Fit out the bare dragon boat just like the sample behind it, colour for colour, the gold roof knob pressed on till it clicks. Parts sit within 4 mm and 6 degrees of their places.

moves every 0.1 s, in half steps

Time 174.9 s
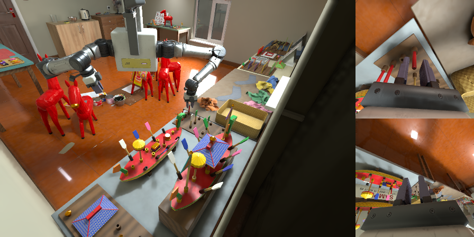C538 R396618462523596514480490598019e316600492 L531680522500600500599500515027e580595574

L498520501
hold
hold
hold
L500500500500500500473
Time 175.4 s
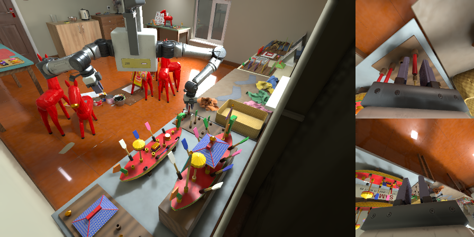C538 R396618462523596514480490598019e317600492 L530683522500600500599500515027e580596572

hold
hold
hold
hold
hold
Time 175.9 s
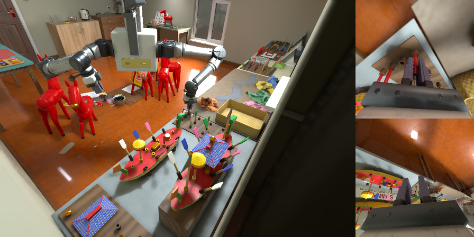C538 R396618462523596514480490598019e317600492 L530683522500600500599500515009e580596572

hold
hold
L500494500
L500484500
L500472500
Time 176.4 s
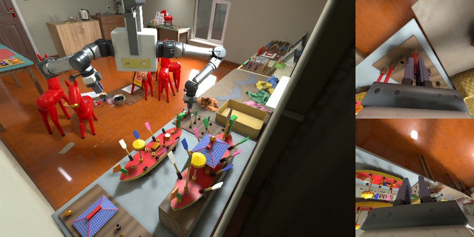C538 R396618462523596514480490598019e317600492 L530681522500600500599500515009e580595573

L502460499
L499448496
L491436486
L482430468
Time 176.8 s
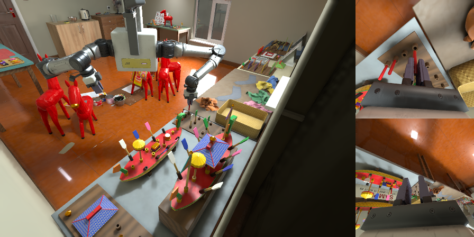C538 R396618463523596514480490598019e317600492 L530670521500600500599500515009e580594578

L471432446
L462434430
L458436425e492482408
L458440425e487476405
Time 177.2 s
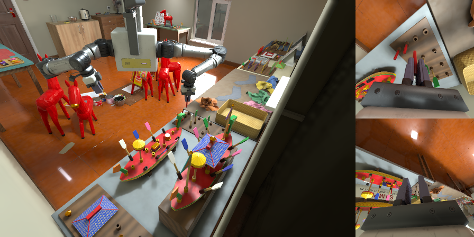C538 R396618462523596514480490598019e316600492 L523656508500600500599500515009e579592564

L455446424e479474406
L452454421e475476405
L451462415e465476400
L449474411e459476402
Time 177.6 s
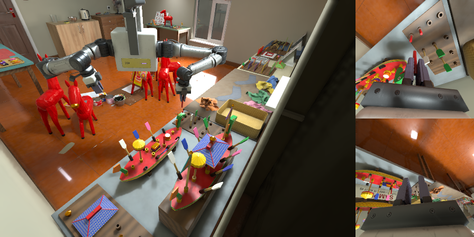C538 R396618462523596514480490598019e317600492 L513646491500600500599500515009e574586543

L449486411
L449494411
L447498410
L446502408
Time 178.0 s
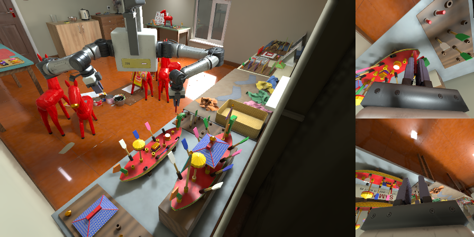C538 R396618462523596514480490598019e317600492 L502644471500600500599500515009e564584523

L449506409
L449508409e433500426
L449514411e431500431
L449518409
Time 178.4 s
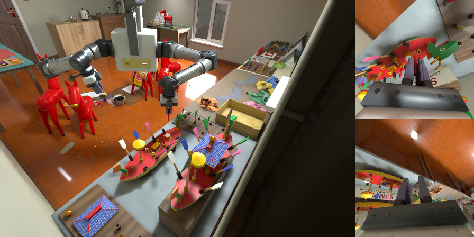C538 R396618462523596514480490598019e317600492 L491646452500600500599500515009e549584507

L449522409
L452524414
L457524423
L465528435
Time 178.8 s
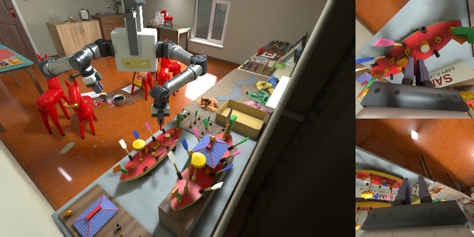C538 R396618462523596514480490598019e317600492 L481650434500600501599500515009e533588494

L476536457
L489540478
L500534492
L504524499500500500500e495506497
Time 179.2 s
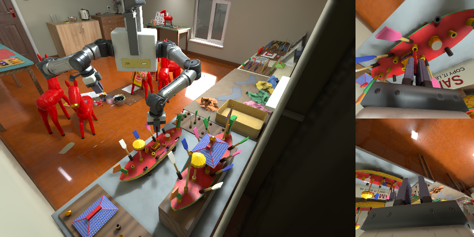C538 R396618462523596514480490598019e317600492 L477657427500600500599500515009e526593491

L502514499
L500508500
hold
hold
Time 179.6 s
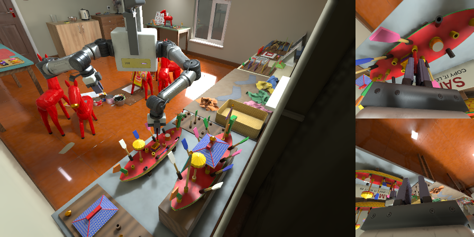C538 R396618462523596514480490598019e316600492 L478660427500600500599500515009e525593491

hold
hold
L500502500
L500504500
L500506500
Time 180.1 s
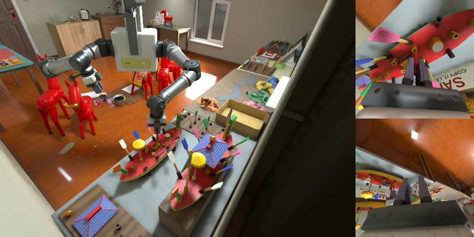C538 R396618462523596514480490598019e316600492 L478660427500600500599500515009e525594491

L500508500
L500510500
L500510500
L500510500
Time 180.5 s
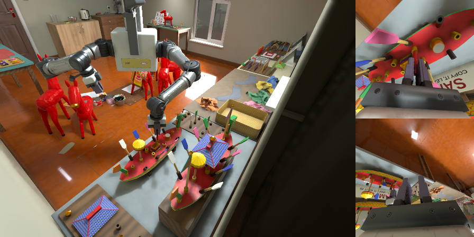C538 R396618462523596514480490598019e316600492 L478662427500600500599500515009e525595491

L500510500
L500510500
L500510500
L500510500
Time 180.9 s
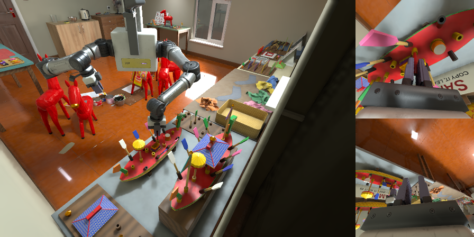C538 R396618462523596514480490598019e316600492 L478664427500600500599500515009e525596490

L500510500
L500512500
L500512500
L500508500
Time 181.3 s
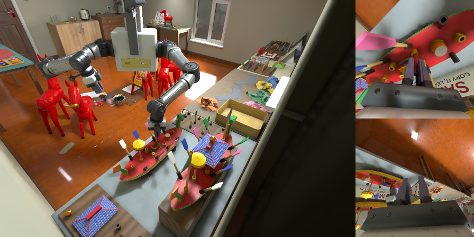C538 R396618462523596514480490598019e316600492 L478666427500600500599500515009e524597490

L500504500
hold
hold
L500502500500500500518
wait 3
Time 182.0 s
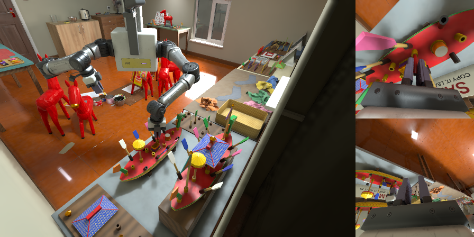C538 R396618462523596514480490598019e316600492 L478667427500600500599500515015e524598490

hold
hold
hold
hold
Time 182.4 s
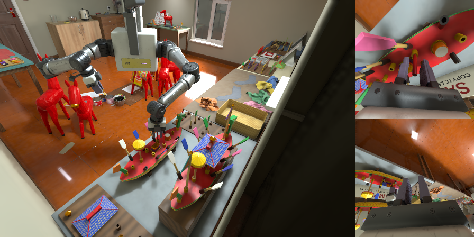C538 R396618462523596514480490598019e316600492 L478667427500600500599500515027e524598490

L500496500
L500486500
L500472500
L500460500
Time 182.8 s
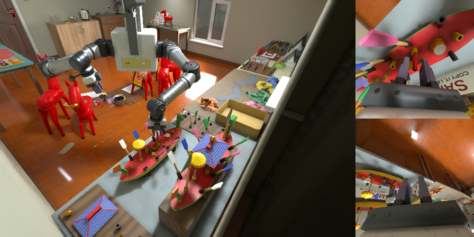C538 R396618462523596514480490598019e316600492 L478663427500600500599500515027e525596491

L499454509498498501500
L497454530496492499500e531462513
L497464558492488496500
L493488584492486496500
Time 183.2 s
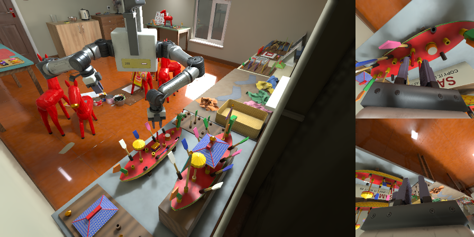C538 R396618462523596514480490598019e317600492 L477654436502600496598499521027e531589493

L492508603491484497500
L493518611491484497500
L501520611490484495500e545494530
L514520607490482495500e543494531
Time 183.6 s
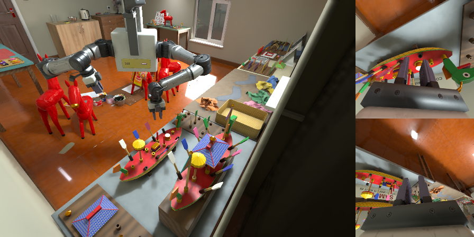C538 R396618462523596514480490598019e317600492 L476658459506599488595498532027e541588500

L531520601492482496500
L549524596492484496500
L563526589491484497500
L574522582490484495500
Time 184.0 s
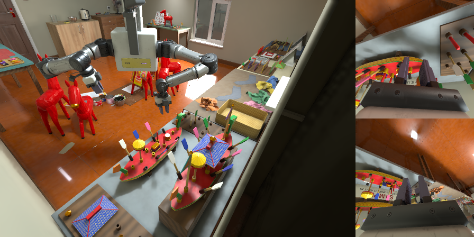C538 R396618462523596514480490598019e316600492 L487662478510598482590498544027e553590510

L577524579492484494500
L578524576492484496500e562510579
L578522576491484497500
L580522576490484495500
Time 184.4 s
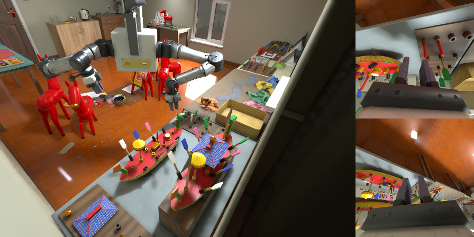C538 R396618462523596514480490598019e316600492 L503667495516596477584499554027e567593527

L576528571490484495500
L564540551491484497500
L549548529492488496500
L530554503497494497500
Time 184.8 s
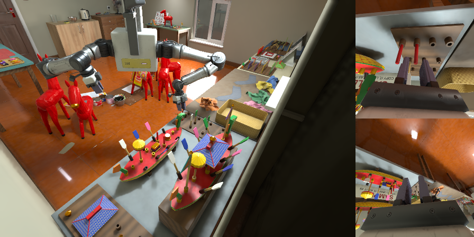C538 R396618463523596514480490598019e316600492 L516676505521594473578500562027e574597545

L515550489
L507534487
L503518495e498514501
hold
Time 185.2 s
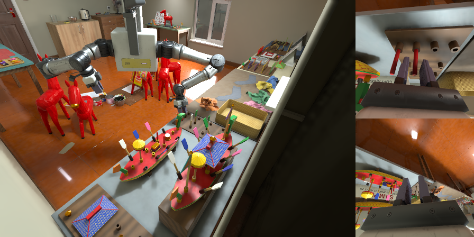C538 R396618462523596514480490598019e317600492 L517682503522594473578500563027e574601544

hold
hold
hold
L500500500500500500473
hold
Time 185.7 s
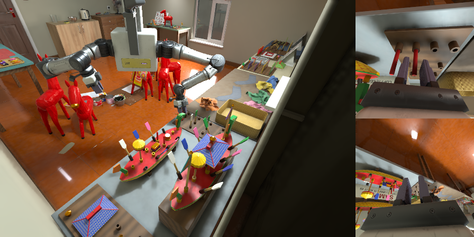C538 R396618462523596514480490598019e316600492 L517682503522594473578500563027e574601544

hold
hold
hold
hold
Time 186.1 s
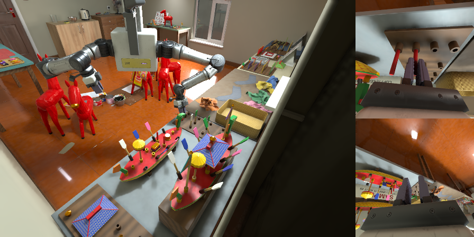C538 R396618462523596514480490598019e316600492 L517682503522594473578500563009e574601544

L500496500
L500484500
L500472500
L502460499
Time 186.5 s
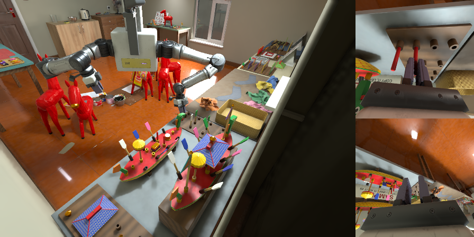C538 R396618462523596514480490598019e316600492 L517679503521594473578500563009e574600545

L499446496
L491432486500502500500
L482424470500506500500
L472422450500506500500e488468462
